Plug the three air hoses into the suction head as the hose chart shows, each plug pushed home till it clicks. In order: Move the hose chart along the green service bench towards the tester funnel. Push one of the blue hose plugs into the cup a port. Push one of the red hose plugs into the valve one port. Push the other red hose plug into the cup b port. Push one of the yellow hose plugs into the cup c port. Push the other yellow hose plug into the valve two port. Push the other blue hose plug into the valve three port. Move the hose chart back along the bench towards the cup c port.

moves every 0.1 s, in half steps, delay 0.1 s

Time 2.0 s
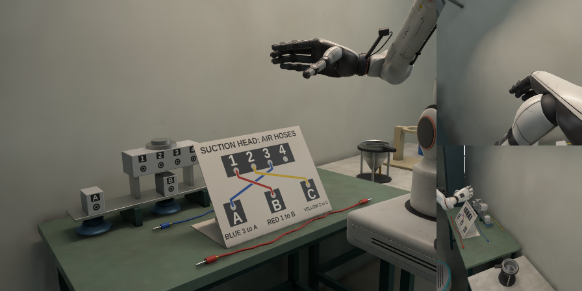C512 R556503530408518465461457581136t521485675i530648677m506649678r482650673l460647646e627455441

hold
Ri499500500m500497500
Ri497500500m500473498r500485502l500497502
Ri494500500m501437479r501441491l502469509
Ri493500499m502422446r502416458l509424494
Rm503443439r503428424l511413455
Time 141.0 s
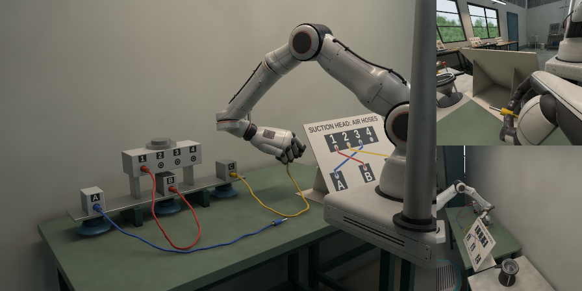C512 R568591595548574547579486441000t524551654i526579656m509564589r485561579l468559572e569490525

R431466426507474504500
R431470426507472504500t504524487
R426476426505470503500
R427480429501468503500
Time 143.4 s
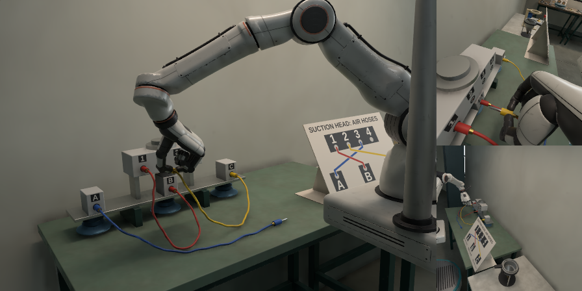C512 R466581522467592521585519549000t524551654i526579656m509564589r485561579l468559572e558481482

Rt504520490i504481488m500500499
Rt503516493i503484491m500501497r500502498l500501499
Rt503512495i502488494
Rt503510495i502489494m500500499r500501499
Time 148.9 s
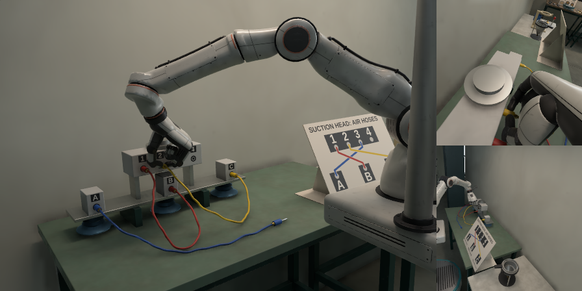C512 R456581539466593517583520553000t521552653i526580656m509564589r486561579l468559572e551491489

R495496513
hold
R495498513
hold
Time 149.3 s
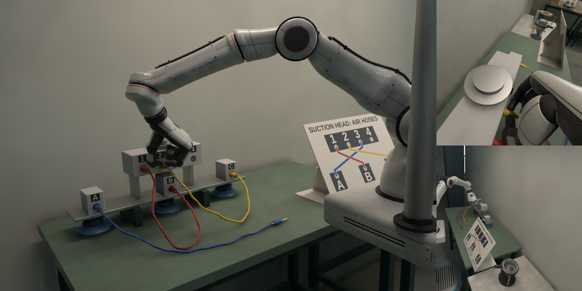C512 R456581539466592518583520552000t521552653i526580656m509564589r486561579l468559572e551491489

hold
R495498513t504512495i503487494
R496498512t500500499i500499500
R497498510t500499500i500501500
Rt500498500i499502500
R504502502t501498500i500502499
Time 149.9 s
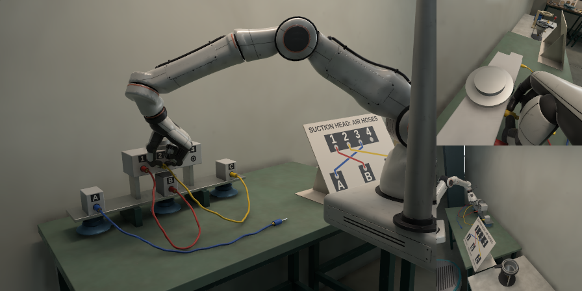C512 R456581540466592518582520553001t520550653i526580657m509564589r486561579l468559572e551491490

R505500498t501497500i500503500
Rt502491501i498511500m500499506r500498505l501498505
R505498496t503488501i498511500m500499508l501498504
R507496495t503492501i499508500m500501510r500497510l501497508
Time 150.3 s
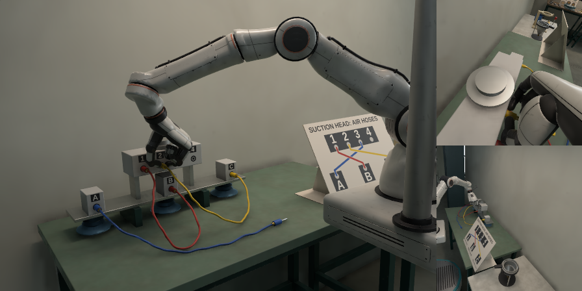C512 R456581540466592517582520553007t521546654i526585656m509563590r486560580l468559573e551491490

R508490493t502499500i500502500m500500509r500499506l501499504
R513482489t501503500m500499508
R516476483m500498506r500500503l501500502
R519474481m500500503r500500503
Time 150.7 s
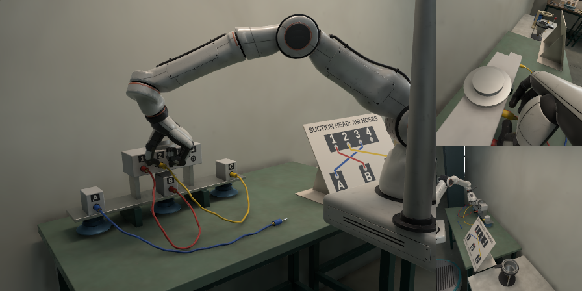C512 R457580538466592517582521553017t524540654i525593656m509563602r486558589l469556579e553488489

R521474482m500500501r500500503l500500502
R519478485r500500503l500500502
R512484491l500500503
R507490495r500499502
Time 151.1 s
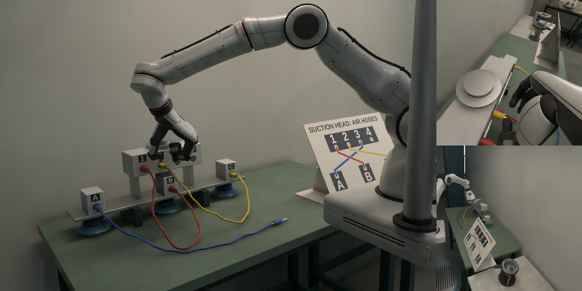C512 R461575535465592517582521553015t524541654i525593656m509562605r486558592l469556582e557483487

hold
Rl501499501
hold
R507498499500502500500
R523488499500510500500
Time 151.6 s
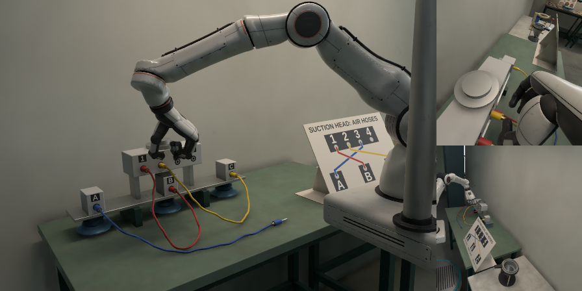C512 R461574534466592517582520553015t524541654i525593656m509562605r486557594l470555585e557483487

R544480499500518500500
R563484502499528497500
R572494505499534497500
R562500506500530496500
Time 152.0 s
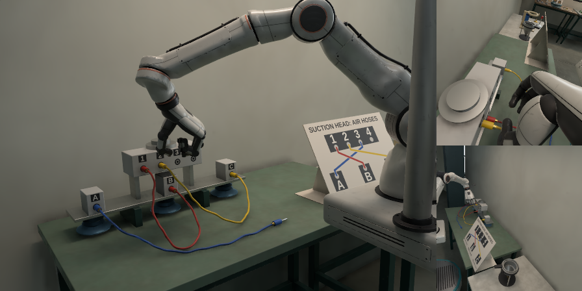C512 R470571534469593521588520542015t524541654i525593656m509562605r486557594l470555585e561479487

R548502503500522496500
R526502503
R511500501499504497500
hold
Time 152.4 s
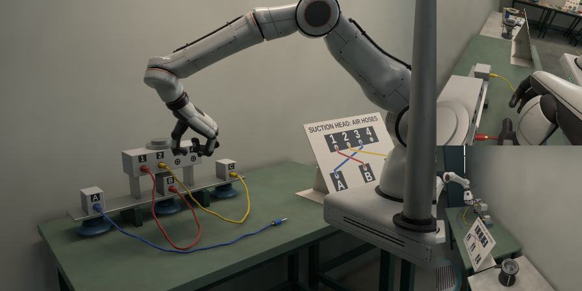C512 R480572536474593526594519527015t524541654i525593656m509562605r486557594l470555585e564477488

hold
hold
B493502500
B482507500
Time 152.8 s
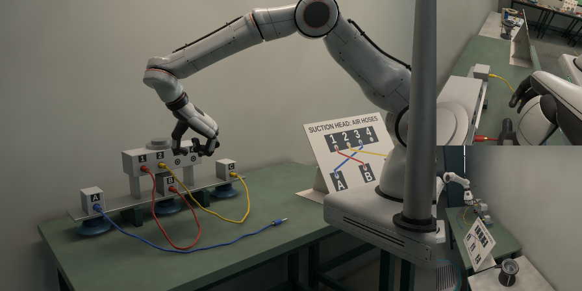C512 R480572536475593526595518527015t524541654i525593656m509562605r486557594l470555585e563478488

B469512500
B458516500
B450518500
B446520500
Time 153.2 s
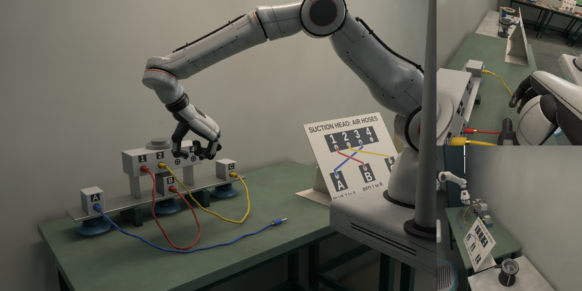C512 R482572523475593525595518527015t524541654i525593656m509562605r486557594l470555585e565478475

B442521500
B442521500
R503498499 B446520500
B453518500
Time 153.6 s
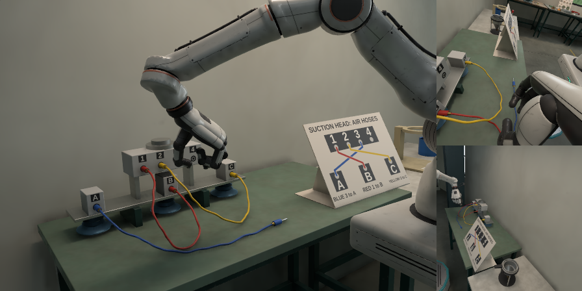C512 R486572497475593526595518527015t524541654i525593656m509562605r486557594l470555585e569478449

B461515500
B471511500
B484506500
hold
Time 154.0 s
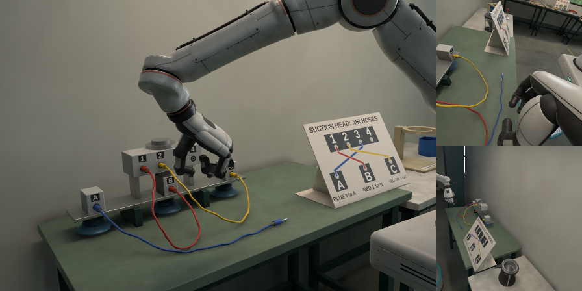C512 R489572478475593526595518527015t524541654i525593656m509562605r486557594l470555585e571478431

hold
hold
hold
hold
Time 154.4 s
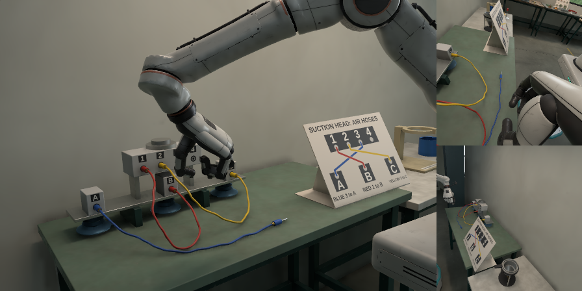C512 R489572477475593526595518527015t524541654i525593656m509562605r486557594l470555585e572478429

hold
hold
R512504507503508499500
R522508514506516497500
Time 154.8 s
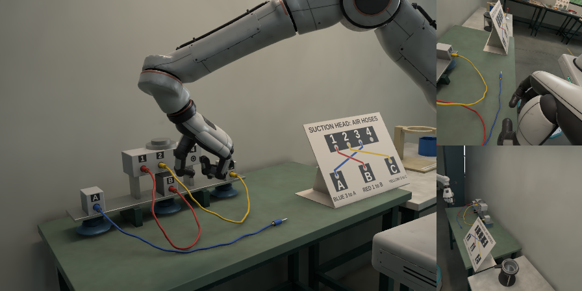C512 R489572477475593526595518526015t524541654i525593656m509562605r486557594l470555585e572478429

R530516521507524495500
R535518523510530494500
R540520526510532494500
R540520526510532494500
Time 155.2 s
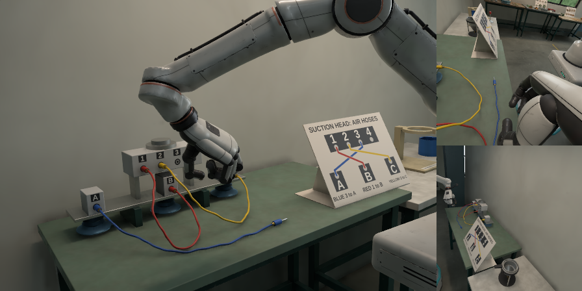C512 R496576483485592536599513508015t524541654i525593656m509562605r486557594l470555585e569480431

R539522528510532494500
R539522528508532493500
R541522529508532493500
R541524529508534493500
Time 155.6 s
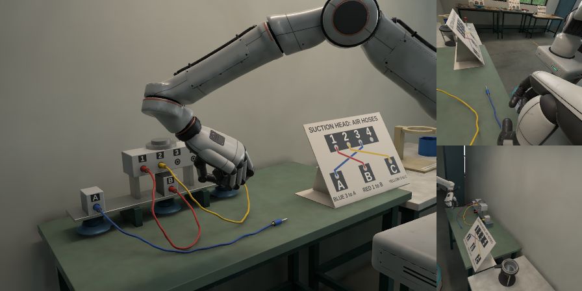C512 R505581489499590544598509485015t524541654i525593656m509562605r486557594l470555585e566485436

R540524531506534494500
R542526532503532495500
R546526534503532495500
R546528532503534495500
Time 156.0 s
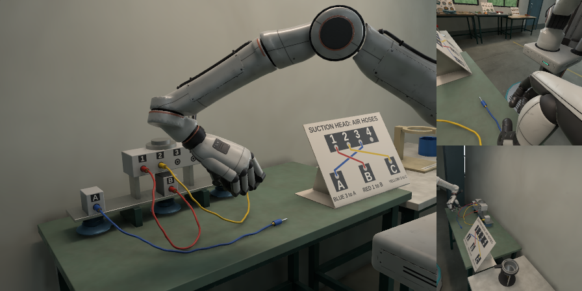C512 R514586496514588546592505461015t524541654i525593656m509562605r486557594l470555585e563491442

R544530533502534496500
R546534536499532497500
R550538538496532498500
R552546539496532498500
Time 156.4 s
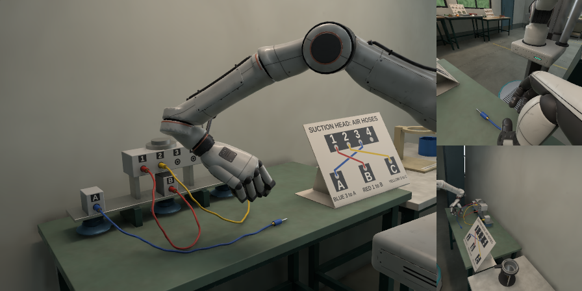C512 R524594504528587541579503439015t524541654i525593656m509562605r486557594l470555585e562497451

R551558541496528498500
R551566541496522498500
R540558531497512501500
R525542518
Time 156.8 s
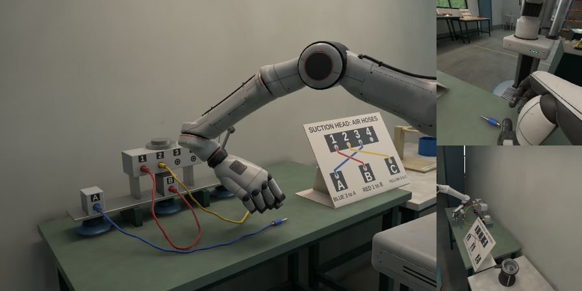C512 R535607512538587532565499424015t524541654i525593656m509562605r486557594l470555585e563506462

R512522507
hold
hold
hold
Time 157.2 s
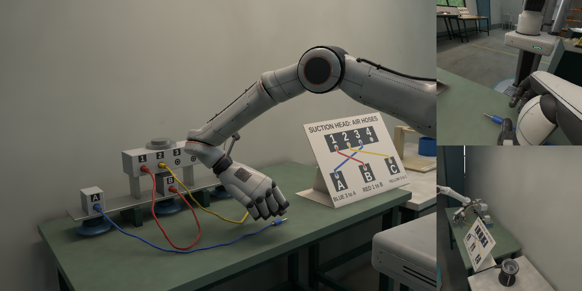C512 R537612514537587531565500424015t524541654i525593656m509562605r486557594l470555585e563508465

R506504501
R511514506500502500500
R516524509500504500500
R518530512502506501500
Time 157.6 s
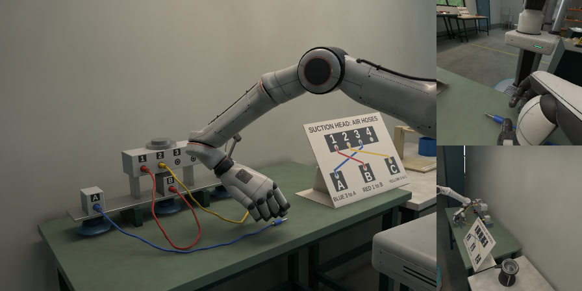C512 R538614515537587531565499424015t524541654i525593656m509562605r486557594l470555585e563509466

R517532511502506501500
R516532509
R511528506499502502500
R506522501
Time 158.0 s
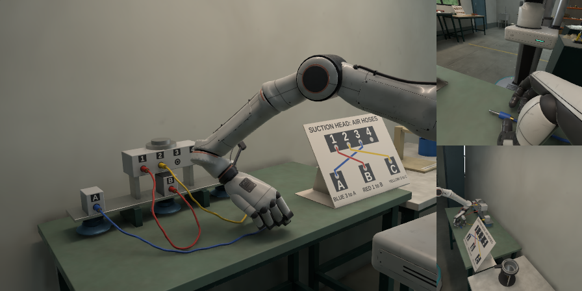C512 R542621517539587530562500421015t524541654i525593656m509562605r486557594l470555585e563513468

R504516500
R503510499
hold
hold
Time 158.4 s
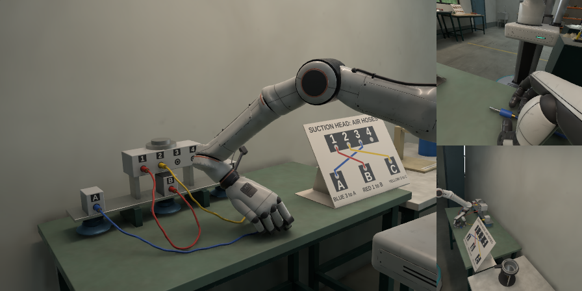C512 R542624517538587530561500421015t524541654i525592656m509562605r486557594l470555585e563515469

Rt500502500i500498500
Rt500504500i500496500
hold
Ri500496500
Rt499502501i500496501
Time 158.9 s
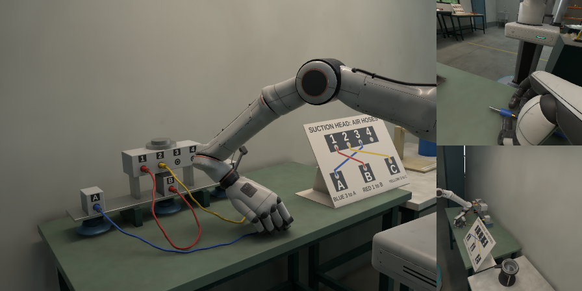C512 R542624517538588530562500421010t525544654i525589656m509562605r486557594l470555585e563515469

Ri500496501
Rt499503500i500495500
Rt500504500i501495500
Ri501495500
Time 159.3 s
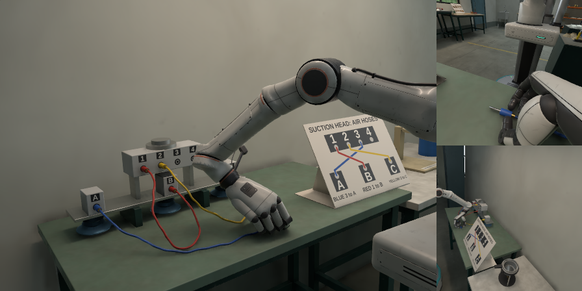C512 R542624517538588530562500421005t525546655i525584657m509562605r486557594l470555585e563515469

Rt500503500i501495500
Rt500501499i500498499
Rt500507496i501493495m500500497r500501496l500501497
Rt501513494i502488493m500500495r500500496l501501496
R503498499t501510496i502491495r500500496
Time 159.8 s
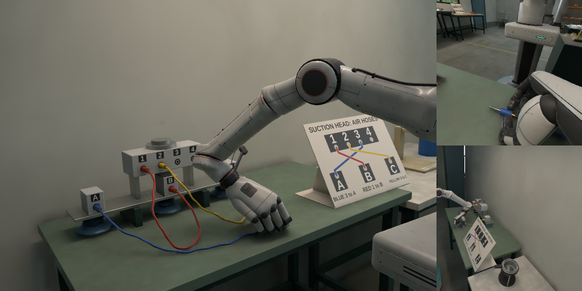C512 R542624517538588530562500421002t525548654i526581656m509562604r486557593l470555584e563515469

Rt500506498i501494498m500500495r500500496l501501496
R503498499m500500496r500500496
R503500499m500500496r500500496l501501497
Rm500500496r500501496l500501497
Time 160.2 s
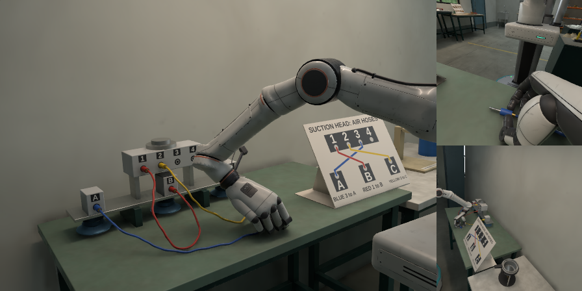C512 R542624517538588530561500421001t525549654i526581656m509562598r486557588l470557579e563515469

Rm500500496r500501496l500501497
Rt501507497i502492496m500500496r500501496l500501497
Rt501509497i502491496m500501496r499501496l500501497
Rt501510496i502489495l500501497
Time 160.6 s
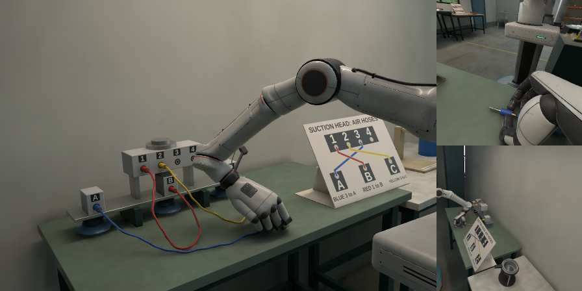C512 R542624517538588530561500421000t525549654i526581656m509562593r486558583l470558575e563515469

Rt501512495i501488494m500502498r499502498
Rt502513495i502487493
Rt502514494i503486492m500501499r500502499
R503496499t502517493i503484491
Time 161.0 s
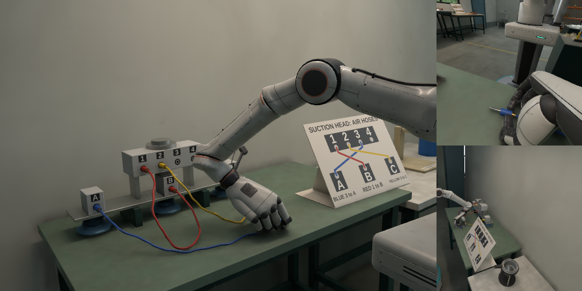C512 R542624517538588530561500421001t525550654i526580656m509564590r486560580l469559572e563515469

R503490499t503522489i504479487
R503478499t503519491i504482489m500500499r500501499
R500454500t502514493i503486492m500501498r499502498l500501499
R493432501502496501500t502509496i502490495
